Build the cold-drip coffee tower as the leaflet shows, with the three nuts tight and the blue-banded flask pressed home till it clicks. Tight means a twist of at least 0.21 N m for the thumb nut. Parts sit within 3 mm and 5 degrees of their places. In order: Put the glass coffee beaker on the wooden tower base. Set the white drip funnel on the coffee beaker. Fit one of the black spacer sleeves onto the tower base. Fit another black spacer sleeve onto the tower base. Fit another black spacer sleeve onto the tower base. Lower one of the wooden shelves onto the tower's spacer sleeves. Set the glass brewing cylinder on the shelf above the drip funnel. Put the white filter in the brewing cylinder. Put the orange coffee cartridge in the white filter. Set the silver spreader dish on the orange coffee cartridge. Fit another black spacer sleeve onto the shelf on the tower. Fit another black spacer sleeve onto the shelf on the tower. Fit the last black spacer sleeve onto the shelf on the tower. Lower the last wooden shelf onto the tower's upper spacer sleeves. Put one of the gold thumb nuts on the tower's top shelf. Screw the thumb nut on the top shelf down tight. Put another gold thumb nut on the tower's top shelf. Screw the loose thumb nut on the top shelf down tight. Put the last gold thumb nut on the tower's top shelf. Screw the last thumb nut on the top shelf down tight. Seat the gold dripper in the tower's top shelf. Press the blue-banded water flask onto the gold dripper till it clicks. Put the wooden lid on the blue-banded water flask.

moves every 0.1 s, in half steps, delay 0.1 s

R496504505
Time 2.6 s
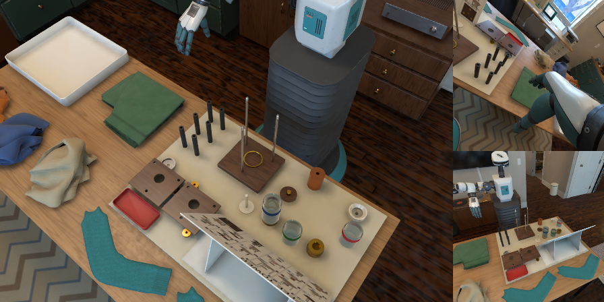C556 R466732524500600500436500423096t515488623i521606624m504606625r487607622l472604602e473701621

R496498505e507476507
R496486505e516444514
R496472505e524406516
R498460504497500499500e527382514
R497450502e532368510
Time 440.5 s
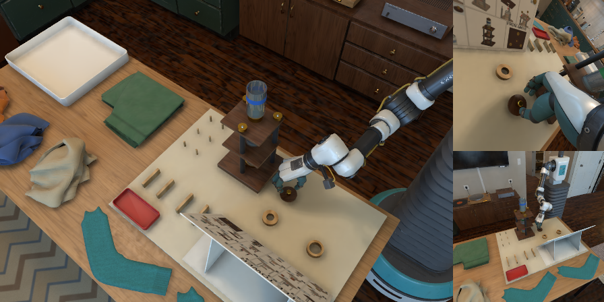C556 R542782404500600500400500498036t515521624i524572625m506572625r490540566l478539559e632742452

hold
hold
hold
R501494498
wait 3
R506512500
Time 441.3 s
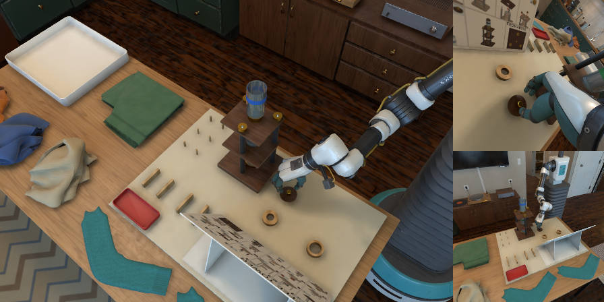C556 R541782404500600500400500498036t515521624i524572625m506572625r490540566l478539559e632742451

R508528501
R506536500
R503530499
R502516501
hold
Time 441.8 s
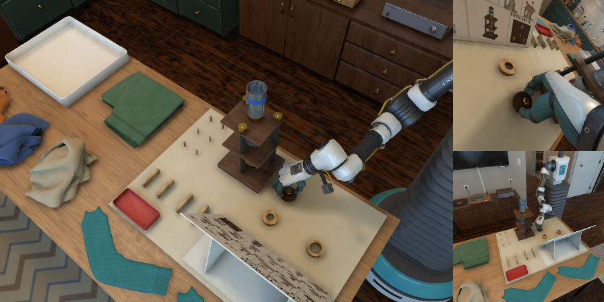C556 R542790404500600500400500498036t515521624i524572625m506572625r490540566l478539559e633743450

hold
Rt500506500i500496500m500495500
hold
Ri500496500m500495500
Rt500505500i500496500m500495500
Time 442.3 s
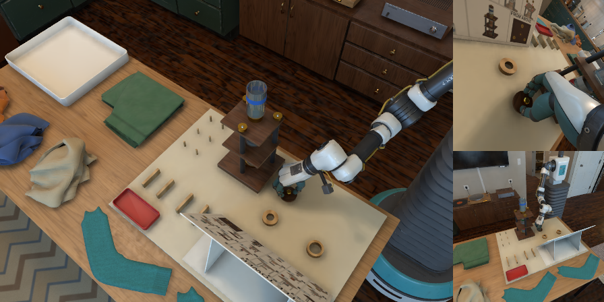C556 R542790404500600500400500498027t515526624i524569625m506568625r490540566l478539559e634743451

Rt500504500i500496500m500495500
Rt500504500i500496500m500495500
Rt500504500i500495500m500495500
Rt500504500i500496500m500495500
Rt500505500i500495500m500495500
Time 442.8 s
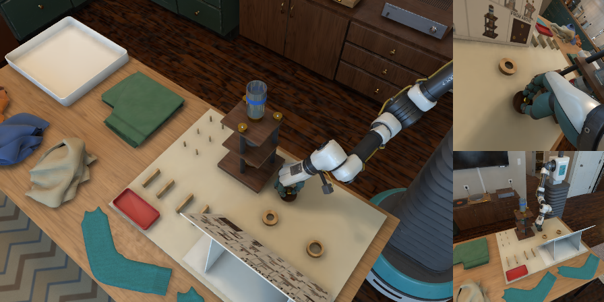C556 R542790404500600500400500498015t515532625i524563625m506561626r490540566l478539559e634743451

Rt500505500i500495500m500495500
Rt500500499i500495500m500499500
Ri500495500m500500499
Rt500504499i499499500m500497499
Rt501511498i499498499m500494498r500500499
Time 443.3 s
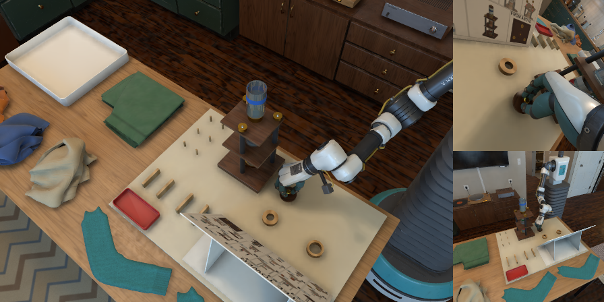C556 R542790404500600500400500498010t515532624i524557626m506559626r490540566l478539559e634743451

Rt501516496i499497498m500493497r500500497l501500497
Ri499496498
Rt501513496i499495498m499493497r500500497
Rm499492497r500500497l501500498
R503492499t501513496l501500498
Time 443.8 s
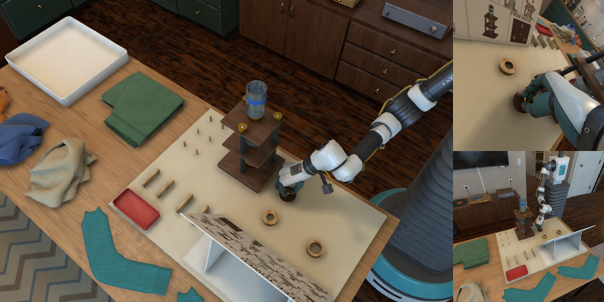C556 R542790404500600500400500498008t515535625i524557625m506558626r490540563l479539556e634743451

R498462499i499494498r500500497l500500498
R491428501499502502500t501514496r500500497l500500498
R485404500501502503500t501515495m499491496l500500498
R480398501501502503500i498494498r500501497l500501498
R478390500503502503500t501515495
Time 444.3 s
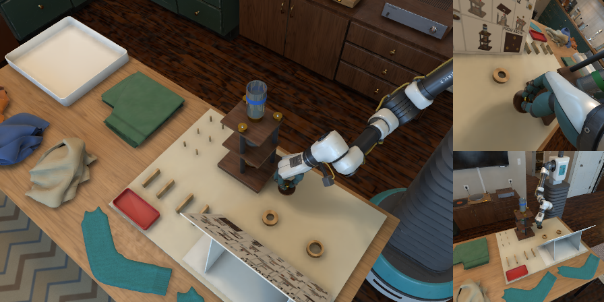C556 R540775404499600500400499499007t515536625i524557625m506558626r490540559l479539553e630741452

R480390501503500503500t501515495m500490496l500501499
R482388502504500506500i499493497m500490495r500501499l500501499
R486388503504500506500t501516494
R487390506504502506500r499501499l500501499
R486390508504502506500
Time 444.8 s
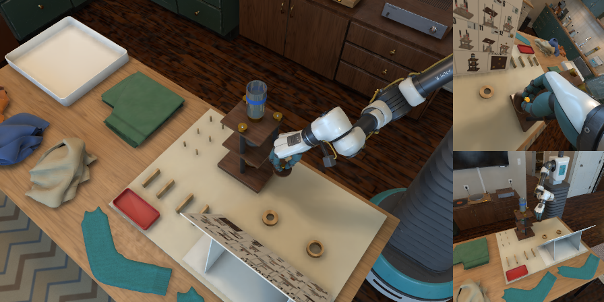C556 R534747405494600503400494500006t515536624i524556625m506558626r490541557l478541551e621733449

R487394510504500506500
R489390513504500506500t500516494i498494498r500502499
R487390516505502504500
R486392520505502504500
R484394524505500504500
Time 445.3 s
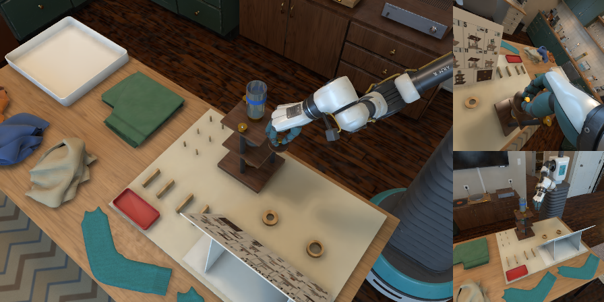C556 R529719409490599507401490501006t515536624i524557625m506558626r490543555l478542551e611723444

R484396530505500504500
R478398541
R471406551501500498500
R464420563498498495500
R460436574495498491500
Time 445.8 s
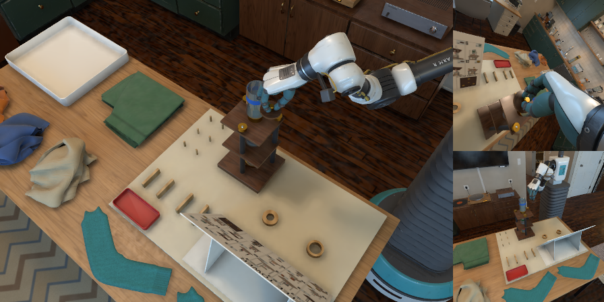C556 R522694419489599509401489500006t515536624i524557625m506558626r490543555l478542551e602707441

R459460583490498487500
R465482583486496486500
R479504558488498491500t499515495
R493514529493500495500
R499512508
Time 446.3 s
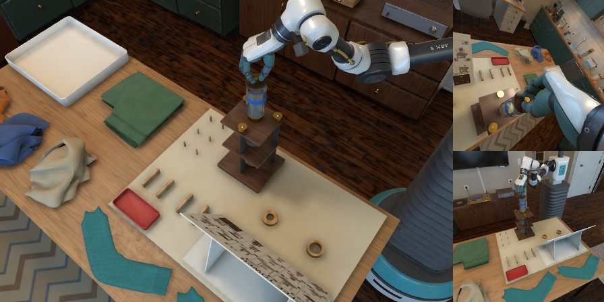C556 R513689437500600500400500499006t515536624i524557625m506558626r490543555l478542551e596693452

hold
hold
R504496500
hold
R507500503501500503500
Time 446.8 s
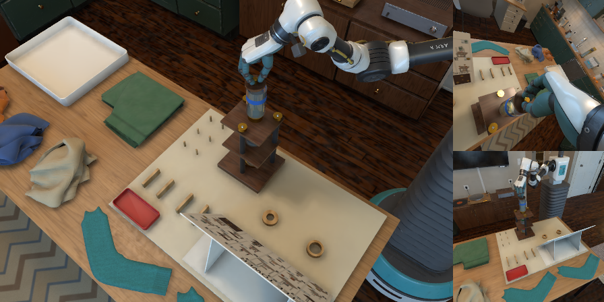C556 R513690437500600500400500499006t514536624i524557625m506558626r490543555l478542551e596694454

R510504502502500505500
R509506499503500503500
R505506498
R505506498
R504506500
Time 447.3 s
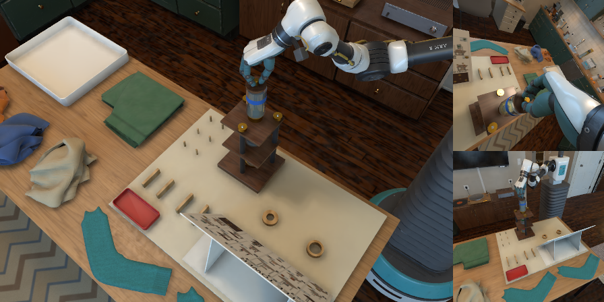C556 R514693438498600502400498499006t514536624i524557625m506558626r490543555l478542551e597696457

R504506501
R504506501
R504504500
hold
hold
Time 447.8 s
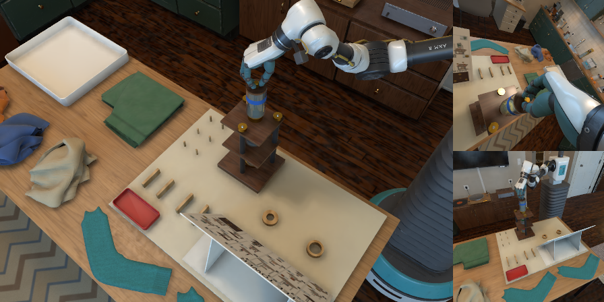C556 R514695438498600502400498499006t514536624i524556625m506558626r490543555l478542551e598697459

hold
Rt500508498i499497499m500495498
Rt500501500i500500501m500499500
Rt500498500i500502500m500502500
Rt500496500i500504500m500504500
Rt500490499i501511500m500511499r500499502l500499501
Rt501490499i500512500m500511499r500496504l501497503
Rt501490500i500507500m501507500r500499505l501498505
Rt501493500m501501500r500499503
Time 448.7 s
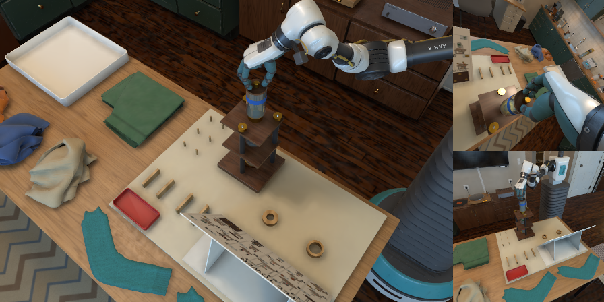C556 R514695438498600502400498499028t515526624i524568625m506569625r490541558l478540553e598697459

R503482499t500499500r500500506l500500502
R503458499t500502500l500501503
R506450485t500503500r500499505
R508464462499498502500r500500502l500500503
R512482436
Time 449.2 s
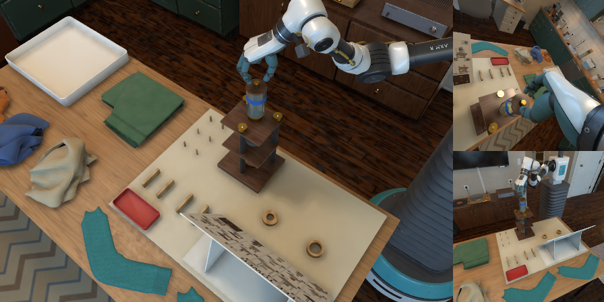C556 R514688435498600501400498498029t515524624i524568625m506569625r490540565l478540558e597694453

R519490413500498500500t500501500
R526492396
R532494392l501500501
R534494404500502500500
R531494420
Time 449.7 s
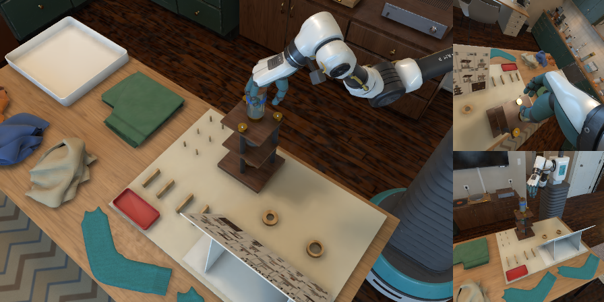C556 R520686411498600501400498497028t515525624i524568625m506569625r490540566l479539559e599694432

R525492447
R514494475
hold
hold
hold
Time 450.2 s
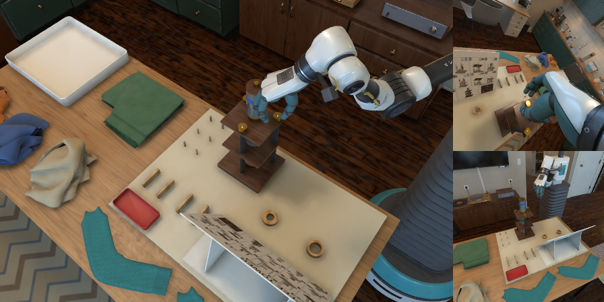C556 R523686401498600501400498498028t515525624i524568625m506569625r490540566l479539560e602693422

hold
R504496500502500501500
R506496500
hold
hold
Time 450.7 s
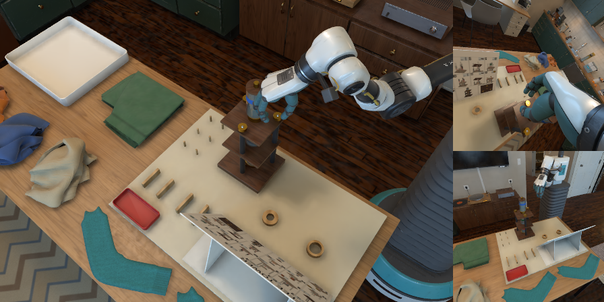C556 R523686401498600502400498498028t515525624i524568625m506569625r490540566l479539560e602693422

hold
hold
hold
hold
hold
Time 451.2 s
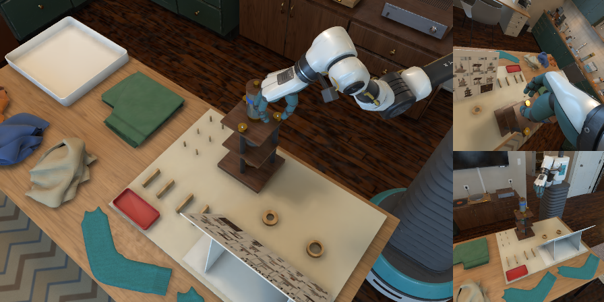C556 R523686402498600502400498498028t515525624i524568625m506569625r490540566l479539560e602693422

hold
hold
hold
hold
hold
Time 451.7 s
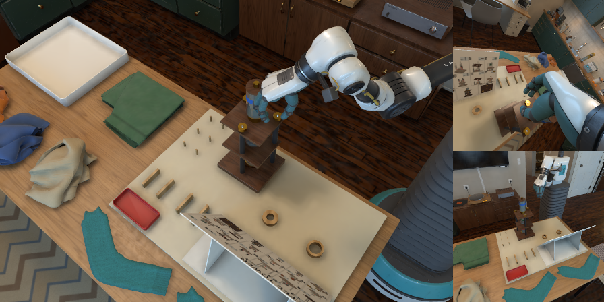C556 R523686402498600502400498498028t515525624i524568625m506569625r490540566l479539560e602693422

done
